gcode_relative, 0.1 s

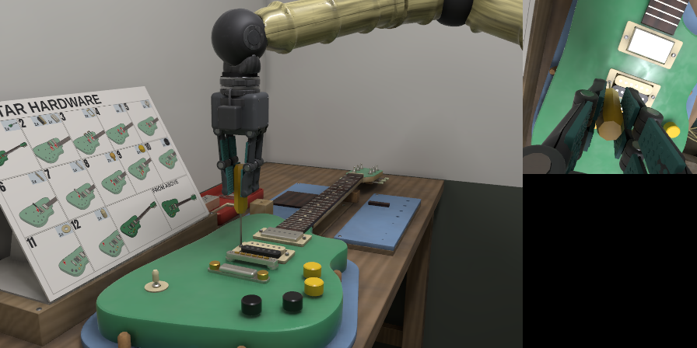R 767 -184 165, 1 0 -100, -100 6 -1, 20. Base. Camera 469 568 379, 32 -92 -24, -94 -33 0

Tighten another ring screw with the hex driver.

G91 G1 X-1.3 Y1.5 Z0.0 A-0.3 B-0.3 C-11.0 S0.0
